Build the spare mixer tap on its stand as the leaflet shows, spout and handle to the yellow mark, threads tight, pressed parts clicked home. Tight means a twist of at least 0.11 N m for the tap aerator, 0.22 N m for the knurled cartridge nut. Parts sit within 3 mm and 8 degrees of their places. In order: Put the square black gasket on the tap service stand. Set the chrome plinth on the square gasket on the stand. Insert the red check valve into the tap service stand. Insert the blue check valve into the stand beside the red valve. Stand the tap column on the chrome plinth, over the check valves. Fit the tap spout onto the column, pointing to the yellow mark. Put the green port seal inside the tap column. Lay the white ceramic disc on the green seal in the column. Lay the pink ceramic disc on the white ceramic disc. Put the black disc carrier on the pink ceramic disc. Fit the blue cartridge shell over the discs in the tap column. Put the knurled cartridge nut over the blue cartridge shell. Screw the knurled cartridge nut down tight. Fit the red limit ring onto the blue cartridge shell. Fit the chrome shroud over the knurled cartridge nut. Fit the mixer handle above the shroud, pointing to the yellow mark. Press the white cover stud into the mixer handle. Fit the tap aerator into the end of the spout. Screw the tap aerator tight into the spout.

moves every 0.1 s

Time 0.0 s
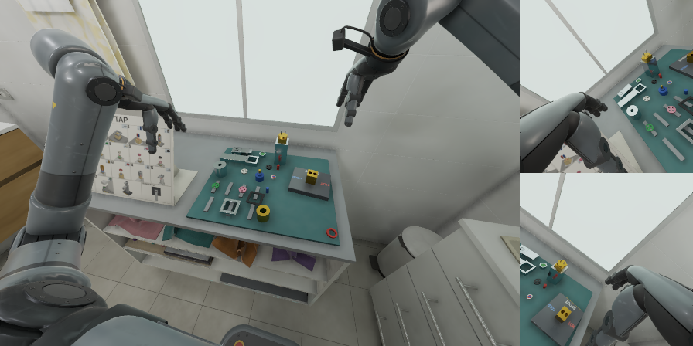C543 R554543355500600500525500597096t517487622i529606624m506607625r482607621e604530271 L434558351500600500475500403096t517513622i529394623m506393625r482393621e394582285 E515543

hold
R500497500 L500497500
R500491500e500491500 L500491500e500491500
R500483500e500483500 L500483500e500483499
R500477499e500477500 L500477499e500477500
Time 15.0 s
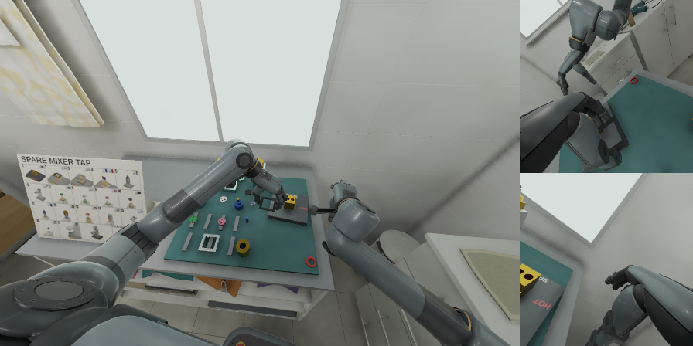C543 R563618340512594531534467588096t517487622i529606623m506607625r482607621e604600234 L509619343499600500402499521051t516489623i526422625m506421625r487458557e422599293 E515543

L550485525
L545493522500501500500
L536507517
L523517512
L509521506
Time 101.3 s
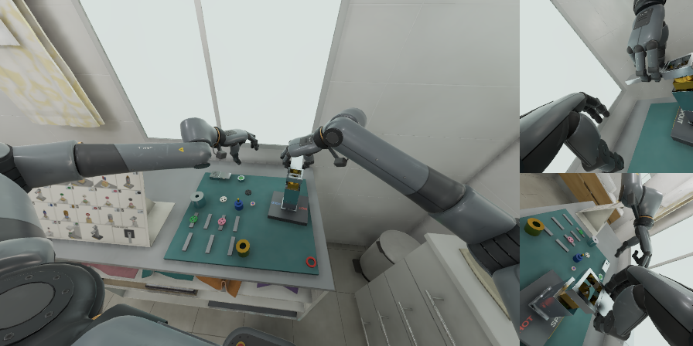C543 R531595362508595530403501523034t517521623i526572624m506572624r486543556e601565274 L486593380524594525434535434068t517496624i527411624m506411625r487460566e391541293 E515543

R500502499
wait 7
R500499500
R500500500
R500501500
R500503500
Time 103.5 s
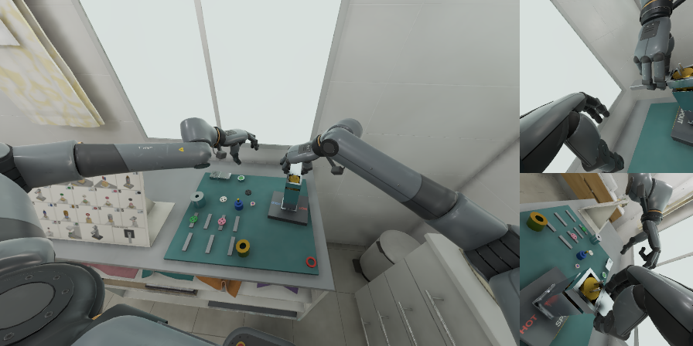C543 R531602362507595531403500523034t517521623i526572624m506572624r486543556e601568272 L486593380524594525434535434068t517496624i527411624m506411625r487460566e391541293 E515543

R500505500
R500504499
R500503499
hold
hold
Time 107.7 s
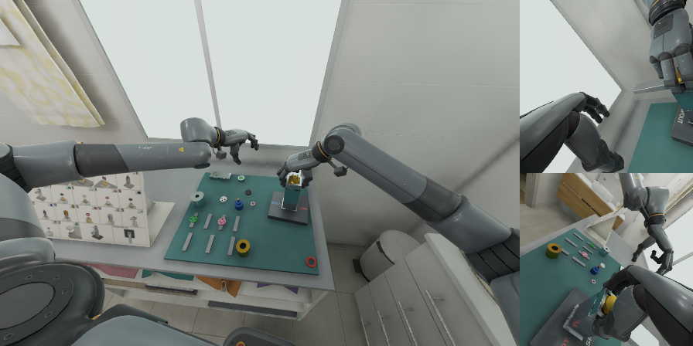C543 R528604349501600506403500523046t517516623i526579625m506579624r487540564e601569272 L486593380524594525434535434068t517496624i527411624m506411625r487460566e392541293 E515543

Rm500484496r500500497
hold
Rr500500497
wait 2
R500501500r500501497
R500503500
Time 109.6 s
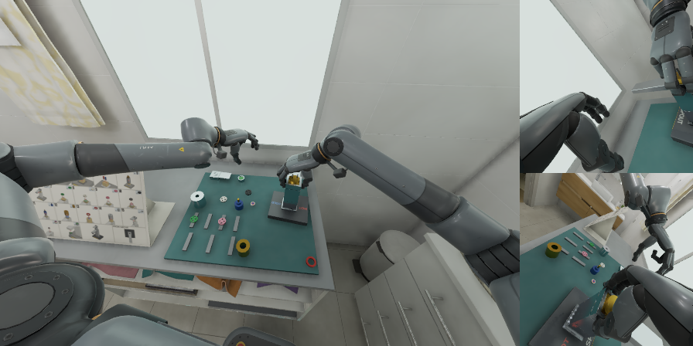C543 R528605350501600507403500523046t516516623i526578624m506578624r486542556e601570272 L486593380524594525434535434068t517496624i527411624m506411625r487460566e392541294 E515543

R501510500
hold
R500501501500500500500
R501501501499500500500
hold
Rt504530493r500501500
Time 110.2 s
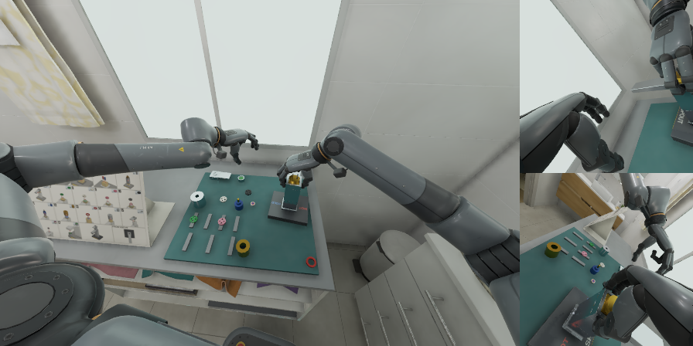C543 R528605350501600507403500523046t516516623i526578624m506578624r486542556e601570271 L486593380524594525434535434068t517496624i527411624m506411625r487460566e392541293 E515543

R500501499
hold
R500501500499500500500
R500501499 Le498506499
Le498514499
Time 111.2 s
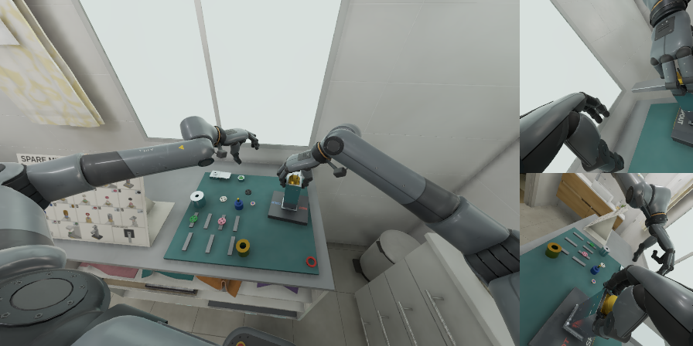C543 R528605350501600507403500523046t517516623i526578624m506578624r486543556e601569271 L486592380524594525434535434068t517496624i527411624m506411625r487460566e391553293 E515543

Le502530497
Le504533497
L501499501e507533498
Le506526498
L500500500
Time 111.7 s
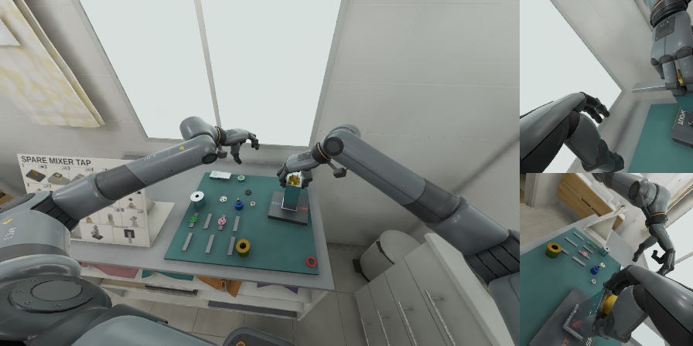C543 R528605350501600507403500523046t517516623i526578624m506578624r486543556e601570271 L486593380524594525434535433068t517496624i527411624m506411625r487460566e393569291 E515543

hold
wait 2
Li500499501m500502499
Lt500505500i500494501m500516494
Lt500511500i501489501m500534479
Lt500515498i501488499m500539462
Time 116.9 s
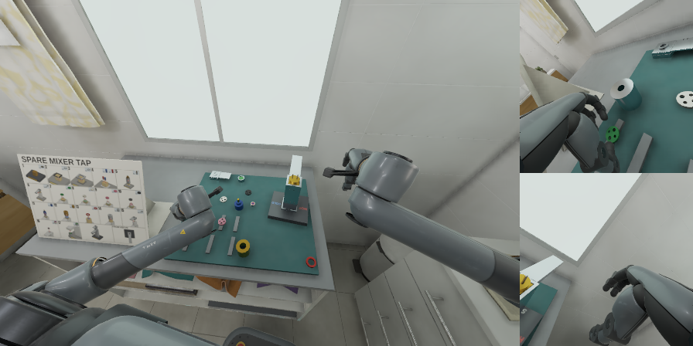C543 R564585340512595530534468588065t517506623i527587625m506588624r487541567e618572247 L434638337499600500584500446024t517481607i526426609m506456575r487460567e392596259 E515543

L500514500
L500510500
hold
hold
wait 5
Lt500495500i500505500
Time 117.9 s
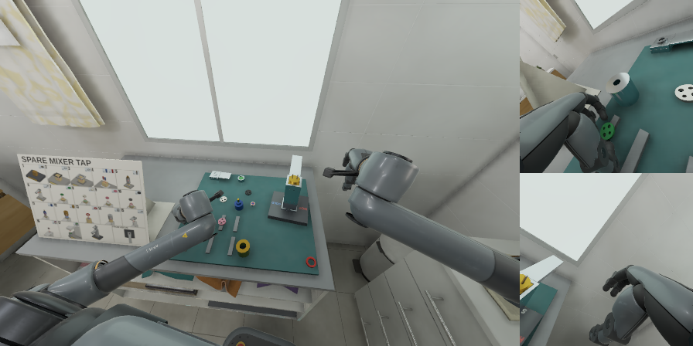C543 R564585340512595530534468588065t517506623i527587625m506588624r487541567e618572247 L434641337499600500584501446024t517481607i526426609m506456575r487460567e392597258 E515543

hold
hold
Li500505500
Lt500499500i500505500
Lt500499500i500505500
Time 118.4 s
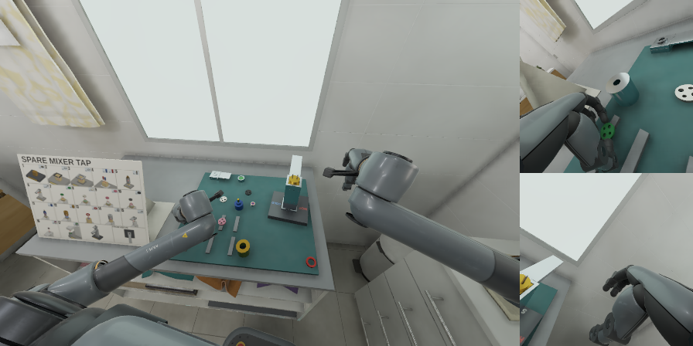C543 R564585340512595530534468588065t517506623i527587625m506588624r487541567e618572247 L434641337499600500584501446015t518476607i526434609m506456575r487460567e392597258 E515543

Lt500497500i500505500
Lt500496500i500505500
Lt500499500i500501500
Lt500497499i500503498m500500498r500500498
Lm500500497r500500497
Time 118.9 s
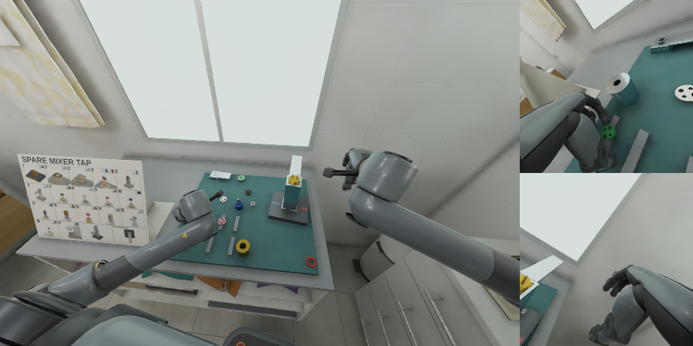C543 R564585340512595530534468588065t517506623i527587625m506588624r487541567e618572247 L434641337499600500584501446012t517475608i526436609m506456574r487460566e392597258 E515543

Lt500496499i499505498
Lm500500497r500500497
L499497501m500500497r500500497
L499491502500501500500m500500497e497495504
L500482507500504500500
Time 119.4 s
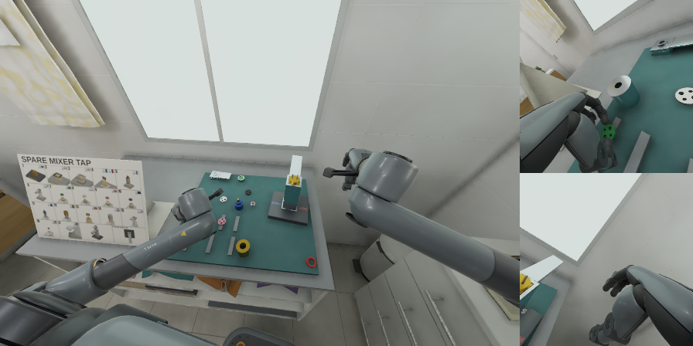C543 R564585340512595530534468588065t517506623i527587625m506588624r487541567e618572247 L434638338499600500583501445012t517474608i525436609m506456570r487460562e392596259 E515543

L499474516500509501500t501495497i499506497m500500498r500499498
L500468527500516500500
L501462538500523500500t501494497i499507497m500500497r500499498
L507462539500528500500e491476521
L517468530500532500500t501493497i499509496m500500497r500499498e492477517
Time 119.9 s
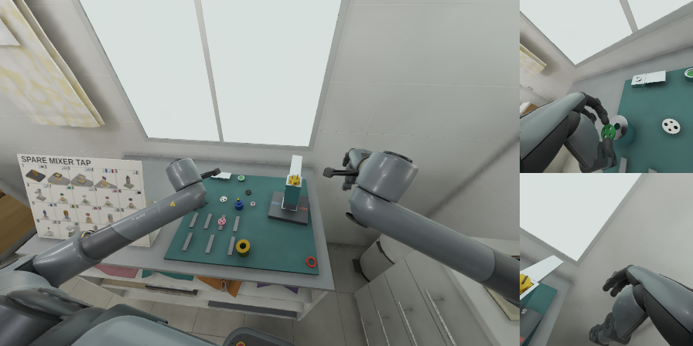C543 R564585340512595530534468588065t517506623i527587625m506588624r487541567e618572247 L436620354499600500556500417012t517474608i526436610m506456566r487459559e388587268 E515543

L528475519500534500500
L536481509500535499500
L539486503500535499500m500499498r500499498
L541488500501535499500
L542489499501534499500
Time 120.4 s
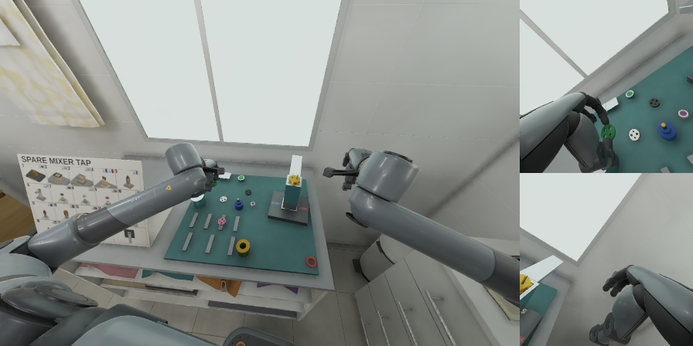C543 R564585340512595530534468588065t517506623i527587625m506588624r487541567e618572247 L456611358499600500494500400012t517474608i526436610m506455563r486457557e387581274 E515543

L542489499500535499500
L541490498499535499500
L540489498500535499500
L540489497500534499500
L540489496499534499500
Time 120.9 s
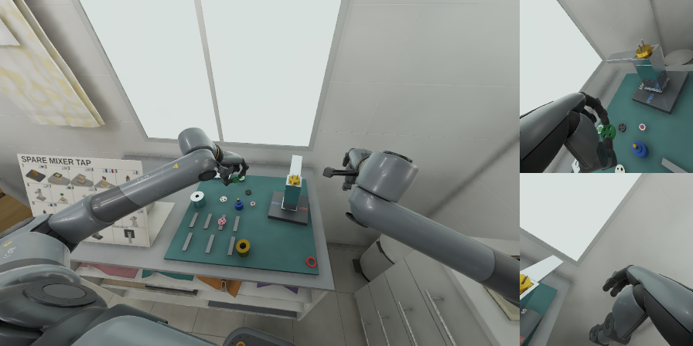C543 R564585340512595530534467588065t517506623i527587625m506588624r487541567e618572247 L478605358499600500436499423012t517474608i526436610m506455563r486457556e392578284 E515543

L539490496499535499500
L540490496500535499500
L540490496500535499500
L539489496499535500500
L539489496499535500500
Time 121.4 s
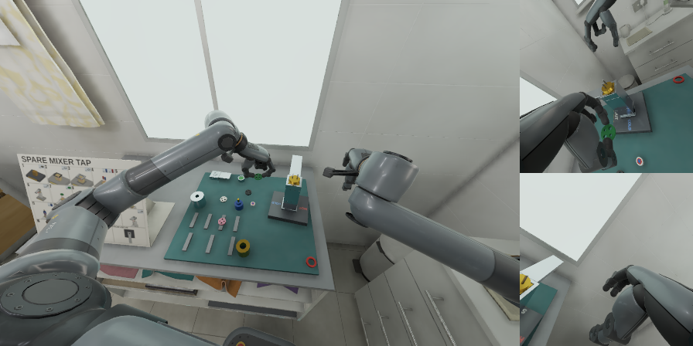C543 R564585340512595530534467588065t517506623i527587625m506588624r487541567e618572247 L499599356499600500402499479012t517474608i526436610m506455563r486457556e405576300 E515543

L539489496500534499500
L539489496500534499500
L539489496500534500500
L538488496500534500500
R501500500 L538488496500534500500
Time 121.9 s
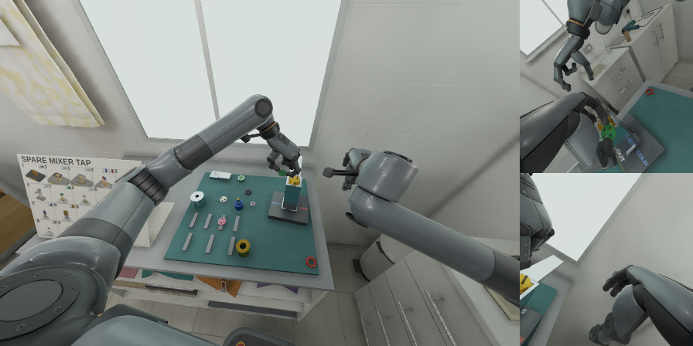C543 R564585340512595530534468588065t517506623i527587625m506588624r487541567e618572247 L520593353499600500409500542012t517474608i526436610m506455563r486457556e430572314 E515543

L533492496500529500500
L524498497500521500500
L514501499500513500500
hold
L500500500
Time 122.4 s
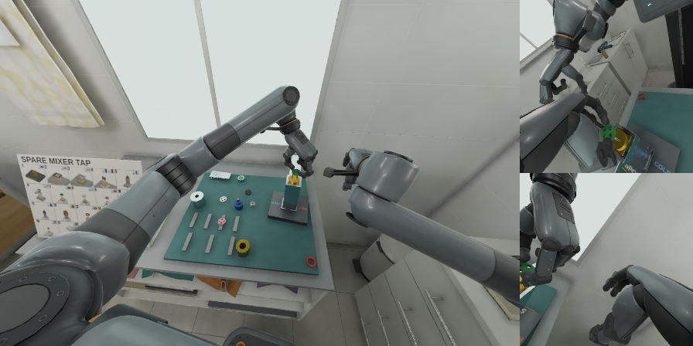C543 R564585340512595530534468588065t517506623i527587625m506588624r487541567e618572247 L529592353499600499425500566012t517474608i526436610m506455563r486457556e447566319 E515543

hold
Lt502493497
hold
hold
L499501501500499501500
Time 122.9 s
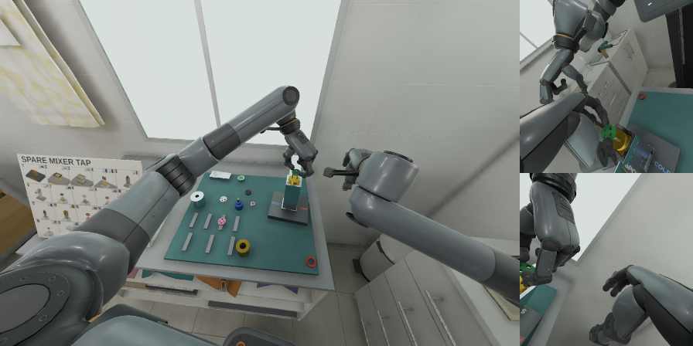C543 R564585340512595530534468588065t517506623i527587625m506588624r487541567e618572247 L529592352499600500424500565012t517474608i526436610m506455563r486457556e447566319 E515543

L499502501500498501500
L499503501500498501500
hold
L500501500
hold
hold
L500500500
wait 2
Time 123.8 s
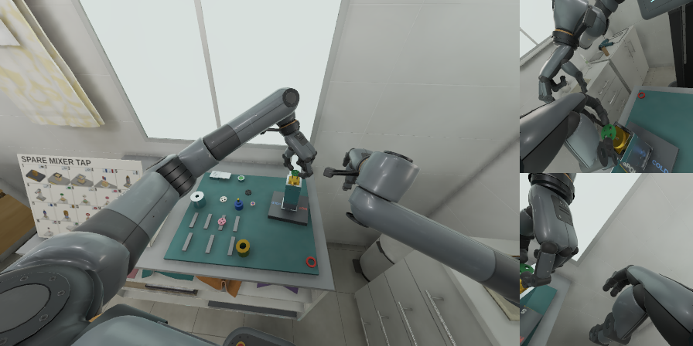C543 R564585340512595530534468588065t517506623i527587625m506588624r487541567e618572247 L529593353498600499423499564012t517474608i526436610m506455563r486457556e447567319 E515543

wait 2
L500501500501500501500
L501502500
L501503499
L500504500
L499505500
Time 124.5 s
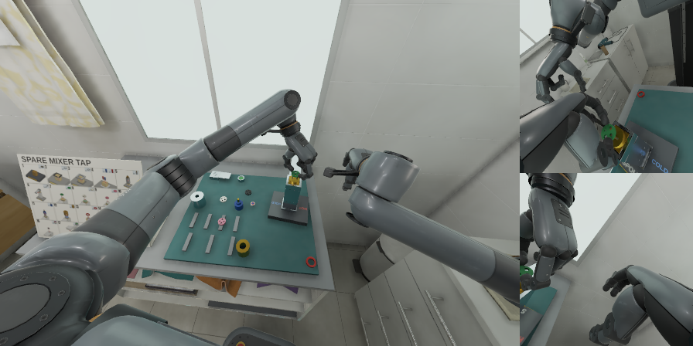C543 R564585340512595530534468588065t517506623i527587625m506588624r487541567e618572247 L529595353497600500423497564012t517474608i526436610m506455563r486457556e447567319 E515543

L500506500
L500506500
L500505500
L500505500
L500505500
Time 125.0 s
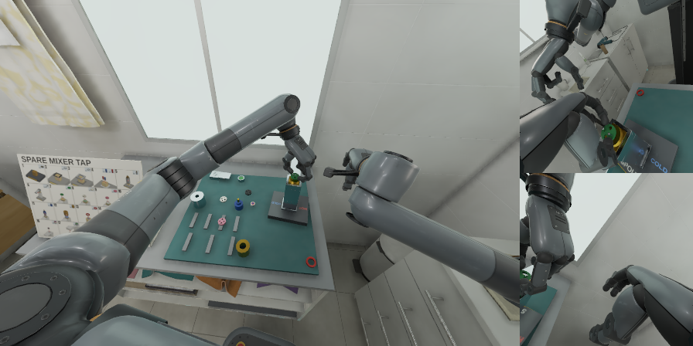C543 R564585340512595530534468588065t517506623i527587625m506588624r487541567e618572247 L529598353497600500423497564012t518474608i526436610m506455563r486457556e447568318 E515543

L499505500
L500505500
L500505500
hold
L500500500
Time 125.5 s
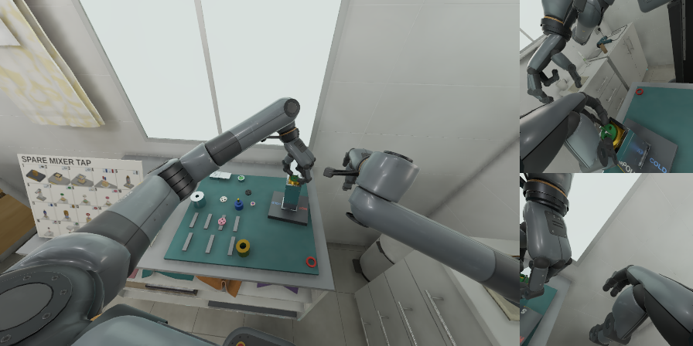C543 R564585340512595530534467588065t517506623i527587625m506588624r487541567e618572247 L529599353497600500423497564012t518474608i526436610m506455563r486457556e447569318 E515543

hold
hold
hold
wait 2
L500499500t501495498i499506498
Lt500499500i500501500
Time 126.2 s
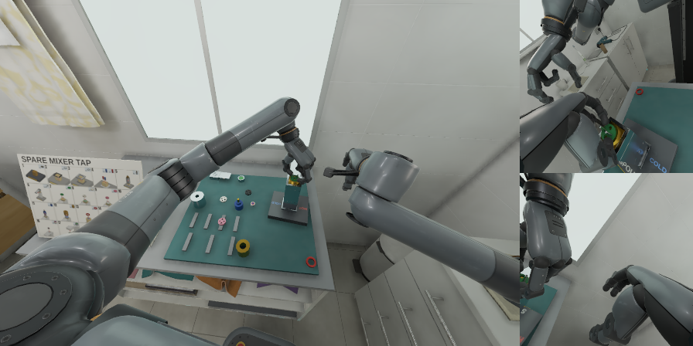C543 R564585340512595530534468588065t517506623i527587625m506588624r487541567e618572247 L529599353497600500423497564012t518474608i526436610m506455563r486457556e447569318 E515543

Lt500501500i500499500
Lt500502500i500498500
Lt500503501i500497500
Lt500506501i501493500m500501504r500501503
Lt500506499i501492499m500500506r500501505
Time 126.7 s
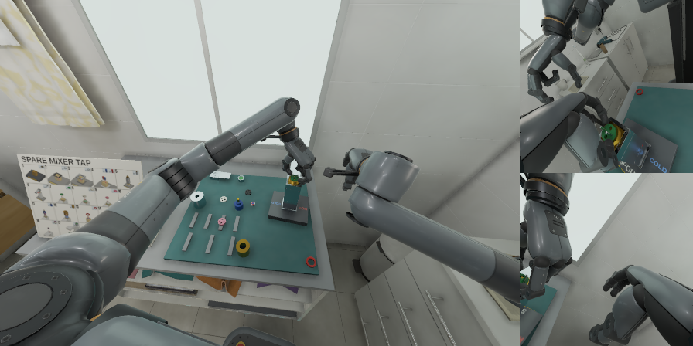C543 R564585340512595530534468588065t517506623i527587625m506588624r487541567e618572247 L529599353497600500423497564017t517477609i526432610m506455564r486457557e447569318 E515543

L500498500m500500506r500501505
L500492500500498500500t500501499m500500506r500501505
L499484500500495500500m500500505r500501505
L493477500500490500500m500501505r500501504
L486476502500483499500r500501503
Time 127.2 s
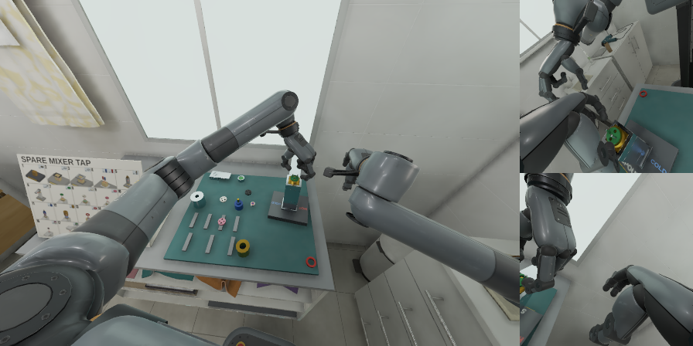C543 R564585340512595530534468588065t517506623i527587625m506588624r487541567e618572247 L528593353497600500418497557024t517481608i526426609m506456573r487459565e444568318 E515543

L472491505500476499500
L459510507499471499500
L451523508499469499500
L449528508500468499500
L450530508500468500500
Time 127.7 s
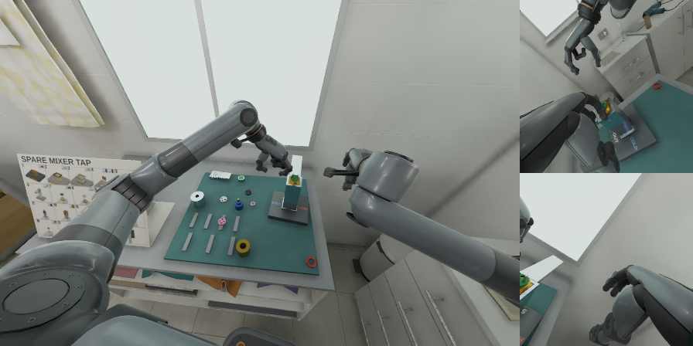C543 R565585340512595530534468588065t517506623i527587625m506588624r487541567e618572247 L507598357499600499400499508023t517481608i526426609m506456575r487460566e418575308 E515543

L451531508500468500500
L451530508500469500500
L450531508501469500500
L450530508501469500500
L451530507500469500500
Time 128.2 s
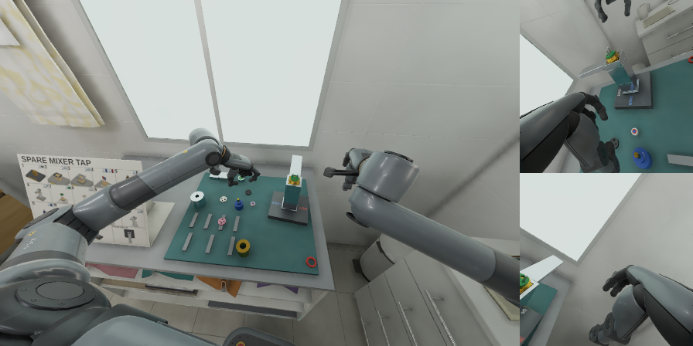C543 R565585340512595530534468588065t517506623i527587625m506588624r487541567e618572247 L480614361500600499413500450023t517481608i526426609m506456575r487460567e395579289 E515543

L452530507500469500500
L455529507501471500500
L466525506501478501500
L479520504500486501500
L491512502
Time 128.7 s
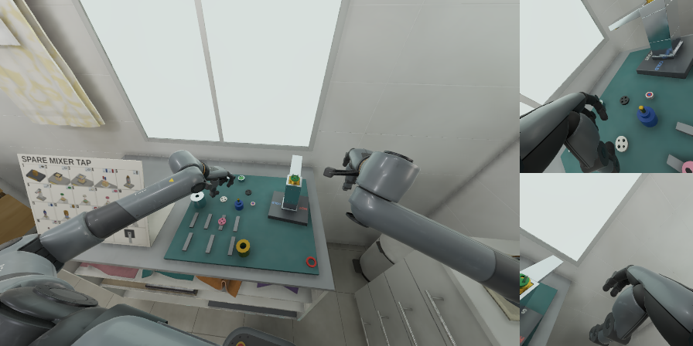C543 R565585340512595530534468588065t517506623i527587625m506588624r487541567e618572247 L459628365500600500444500417023t517481608i526426609m506456575r487460567e388582275 E515543

hold
L500500500
hold
hold
L500505500501499500500
L500511499
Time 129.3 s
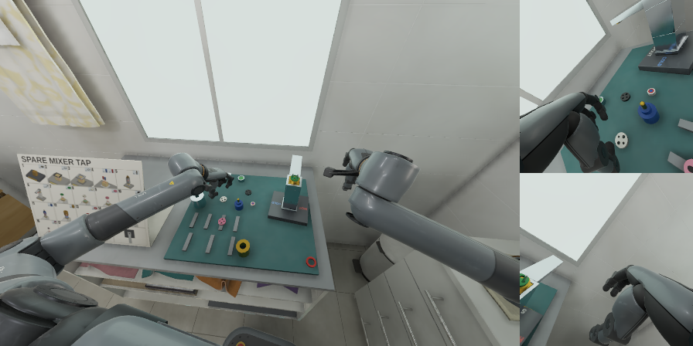C543 R564585340512595530534468588065t517506623i527587625m506588624r487541567e618572247 L458629365500600500445500417023t517481608i526426609m506456575r487460567e388583274 E515543

L500518498
L500521499500500501500
L500521500
L500518500
L500514500
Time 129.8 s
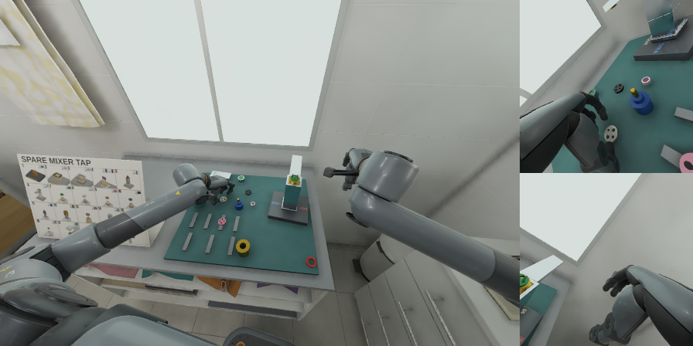C543 R564585340512595530534468588065t517506623i527587625m506588624r487541567e618572247 L458640364499600500446500416023t517481608i526426609m506456575r487460567e390587273 E515543

L501510500
L500505499
hold
hold
L500501500i500501500
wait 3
Lt500495500i500505500
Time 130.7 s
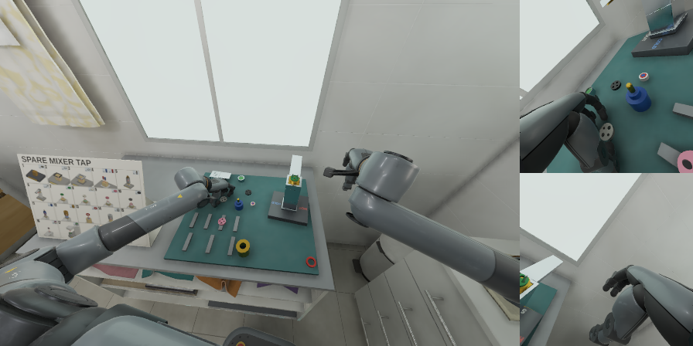C543 R564585340512595530534468588065t517506623i527587625m506588624r487541567e618572247 L458643364499600501446500416023t517481608i526426609m506456575r487460567e391588273 E515543

hold
hold
Li500505500
hold
Lt500498500i500505500
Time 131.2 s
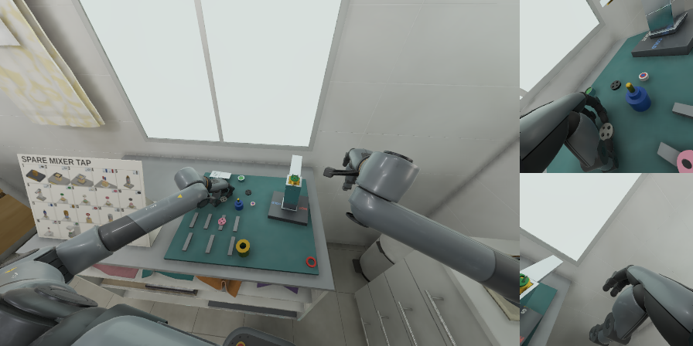C543 R564585340512595530534468588065t517506623i527587625m506588624r487541567e618572247 L458643364499600501446500416015t517476608i526433609m506456575r487460567e391588273 E515543

Lt500497500i500505500
Lt500499500i500500501
Lt500499499i500502499m500500499
Lt501496499i500504498m500500497r500500497
Lt501494498i500506497
Lm500500497r500500497
Lt500493498i499507497m500500497r500500497
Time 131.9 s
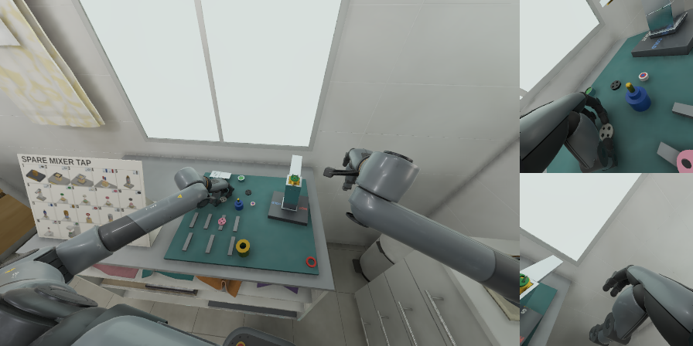C543 R564585340512595530534468588065t517506623i527587625m506588624r487541567e618572247 L458643364499600501446500416012t518475607i526435609m506456572r487460564e391588273 E515543

Lm500500497r500500497
L500496501m500500497r500500497
L500489501500502500500t501494498m500500497r500500497
L500478500501506500500
L500468499500509500500m500500497r500499497
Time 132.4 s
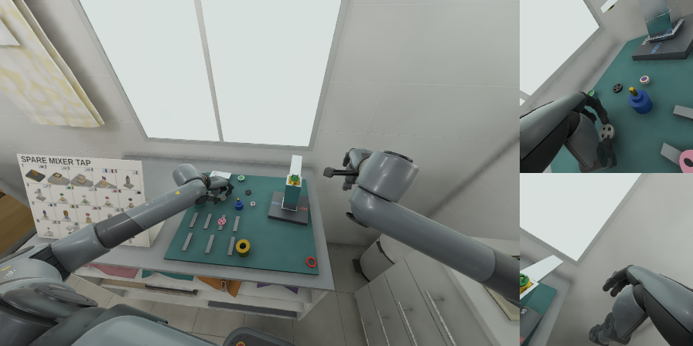C543 R564585340512595530534468588065t517506623i527587625m506588624r487541567e618572247 L458638364499600501442500418012t517474608i526435609m506456567r487460559e389586273 E515543

L505457499500513500500
L515448498500519500500
L529449496500525500500m500499498r500499499
L544460493499528500500
L555468492499530500500
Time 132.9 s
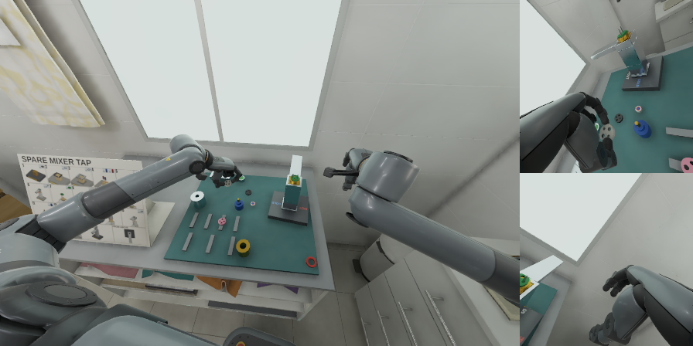C543 R565585340512595530534467588065t517506623i527587625m506588624r487541567e618572247 L470614363499600502416500445012t517474608i526436609m506455564r487458557e390575284 E515543

L560473491499530500500
L560475491500530500500
L559475490500530500500
L560475490500530499500
L560475491500530499500
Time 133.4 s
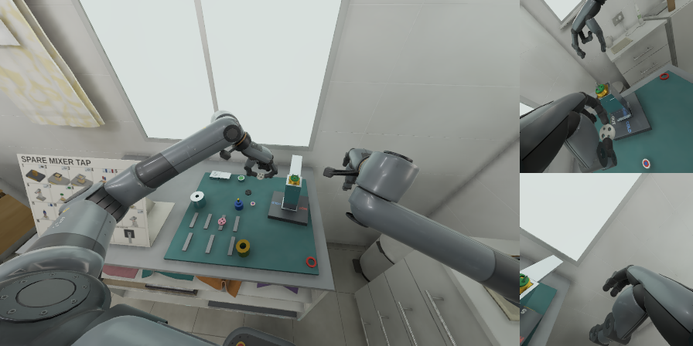C543 R564585340512595530534467588065t517506623i527587625m506588624r487541567e618572247 L503601358500600501400500499012t517474608i526436609m506455564r487458557e412575305 E515543

L557477491499529500500
L552479491500526500500
L542484493500521500500
L529492495500514500500
L516498497500508499500
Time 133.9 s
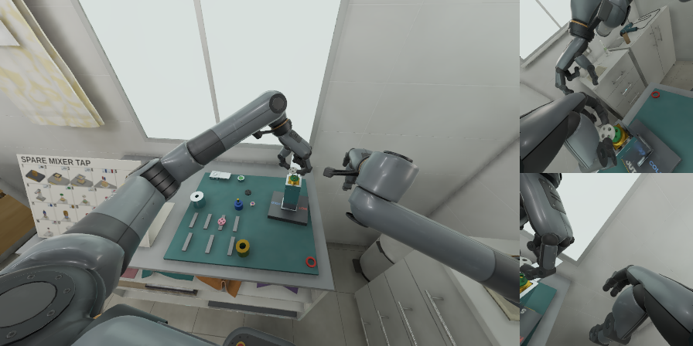C543 R564585340512595530534468588065t517506623i527587625m506588624r487541567e617572247 L526592354500600500408500540012t517474608i526436609m506455564r487458557e438569317 E515543

L505500499
hold
hold
hold
hold
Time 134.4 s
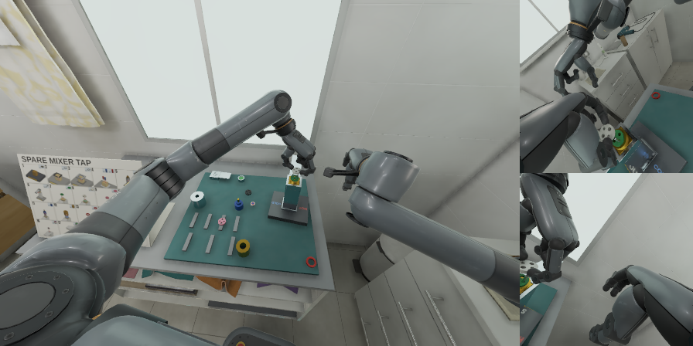C543 R564585340512595530534468588065t517506623i527587625m506588624r487541567e618572247 L529591353501600500410500544012t517474608i526436609m506455564r487458557e440569318 E515543

L500500500501499502500
L499501499501498504500
L499501499501497506500
L499502499501497506500
L500503499501498504500
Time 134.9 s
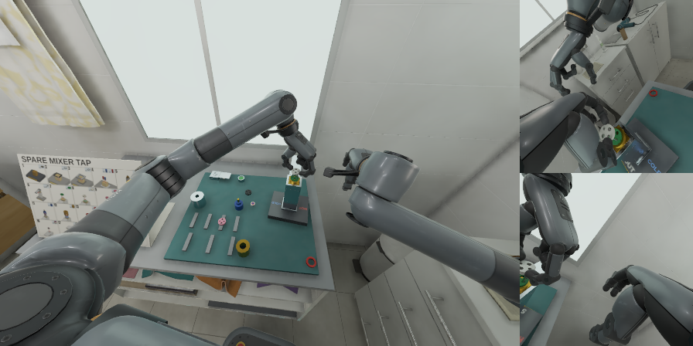C543 R564585340512595530534468588065t517506623i527587625m506588624r487541567e618572247 L528592353493600502409493541012t517474608i526436609m506455564r487458557e441567318 E515543

L500503499501499502500
L500502500
hold
hold
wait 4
L500500500499500501500
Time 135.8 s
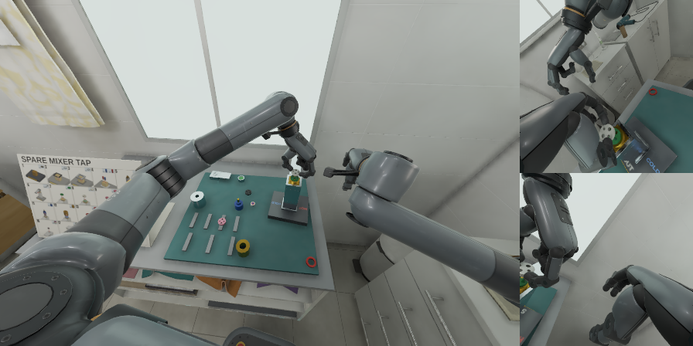C543 R564585340512595530534468588065t517506623i527587625m506588624r487541567e618572247 L528593353491600503409491540012t517474608i526436609m506455564r487458557e441567318 E515543

L500501500
L501501499499500501500
hold
L500501500
L499503500t502494497i499507497r500499500
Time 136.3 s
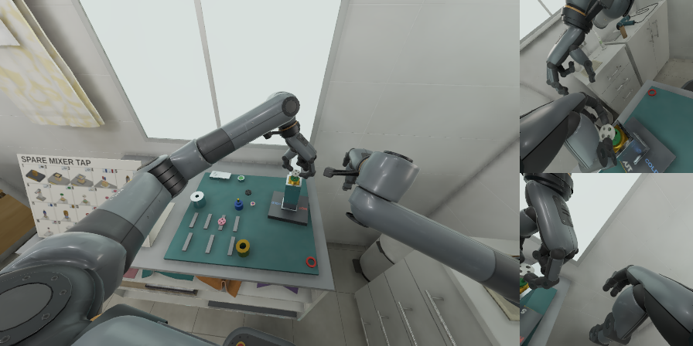C543 R564585340512595530534468588065t517506623i527587625m506588624r487541567e618572247 L529594353490599501409490540012t517474608i526436609m506455564r487458557e442567318 E515543

L500505500
L500505500
L500505500
L500505500
L500505499
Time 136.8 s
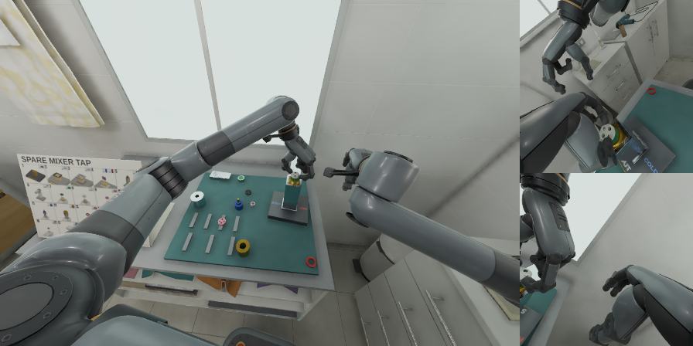C543 R564585340512595530534468588065t517506623i527587625m506588624r487541567e618572247 L529596353490599501409490540012t517474608i526435609m506455564r486457557e441568318 E515543

L500505499
L500505500
L500504500
L500503500
hold
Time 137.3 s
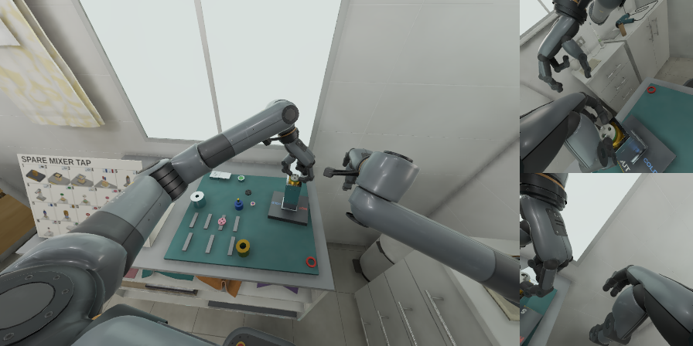C543 R564585340512595530534468588065t517506623i527587625m506588624r487541567e618572247 L529599353490599501409490540012t517474608i526435609m506455564r486457557e441569318 E515543

hold
Lt501497499i500504499
L500501500t500500501i500501500
Lt500501500i500499500
Lt500502500i500498500
Lt500503500i500497500
Lt500504501i500496500
Lt500507501i501493500m500501504r500501504
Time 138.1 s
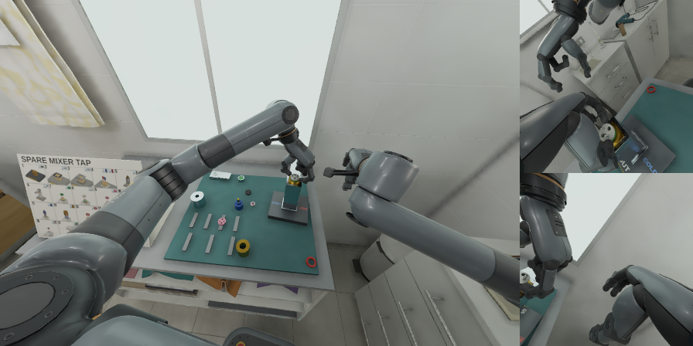C543 R564585340512595530534468588065t517506623i527587625m506588624r487541567e618572247 L529599353490599501409490540018t517478609i526432609m506455564r486457557e441569317 E515543

L499498500t500504500m500501507r500501505
L498492499t500502499m500502508r500501505
L494486498m500500506r500501505
L483486495500501499500m500500504r500501505
L469491492500502498500m500499503r500501504
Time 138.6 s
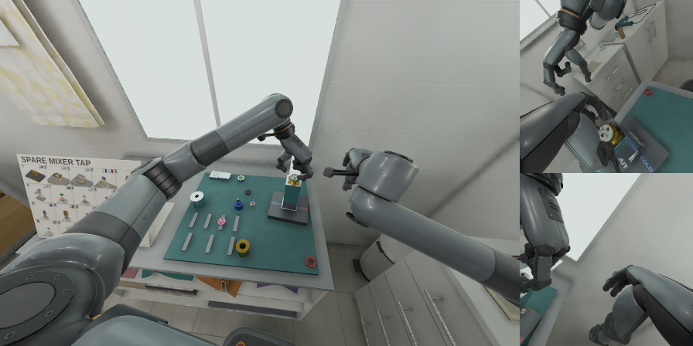C543 R564585340512595530534468588065t517506623i527587625m506588624r487541567e617572247 L523594351491600502409491541023t517481608i526427609m506457573r487459565e438568317 E515543

L456499490499503498500
L447508487499504498500e452508483
L446518487499504498500e451509478
L448526487499504498500e454510474
L451531487499504498500
